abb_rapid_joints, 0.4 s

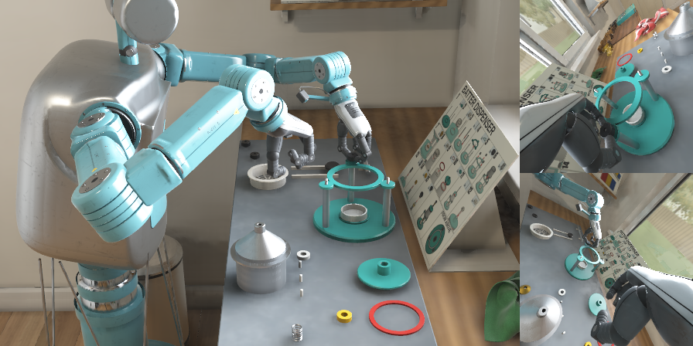R joints 121 79 -79 120 105 -76 5, 450 -291 273, 0 0 -100, 77 64 0, 13, tips 17 27 106, 17 67 108, 6 43 74. L joints 87 27 -64 88 73 -71 1, 599 61 127, -1 1 -100, -59 81 1, 10, tips 18 -29 106, 18 -63 108, 6 -44 69. Torso joints 200. Base. Camera 437 -1473 865, -3 89 -45, 100 2 -3
T_ROB_R: MoveAbsJ [121.4,78.5,-78.7,119.7,105.3,-76.2,5.3], vmax, fine, tool0;
T_ROB_R: g_MoveTo 13.5;
T_ROB_R: Set_thumb [17.1,26.8,106.3];
T_ROB_R: Set_index [17.2,67.0,108.1];
T_ROB_R: Set_middle [6.4,43.5,74.2];
T_ROB_L: MoveAbsJ [86.8,27.3,-64.2,87.8,73.5,-70.7,0.8], vmax, fine, tool0;
T_ROB_L: g_MoveTo 9.5;
T_ROB_L: Set_thumb [17.8,-29.0,106.2];
T_ROB_L: Set_index [17.7,-63.4,107.6];
T_ROB_L: Set_middle [6.4,-43.7,68.9];
Set_torso [199.9];
Set_base [0.0,0.0,0.0];

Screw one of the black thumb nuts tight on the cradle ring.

T_ROB_R: g_MoveTo 13.4;
T_ROB_R: Set_thumb [17.0,27.2,106.3];
T_ROB_R: Set_index [17.1,66.9,108.0];
T_ROB_R: Set_middle [6.3,43.5,74.4];
T_ROB_L: MoveAbsJ [90.8,14.5,-60.5,56.0,97.7,-87.8,-62.7], vmax, fine, tool0;
T_ROB_L: g_MoveTo 0.0;
T_ROB_L: Set_thumb [17.6,-32.2,105.0];
T_ROB_L: Set_index [18.7,-56.3,105.5];
T_ROB_L: Set_middle [6.4,-43.7,64.1];
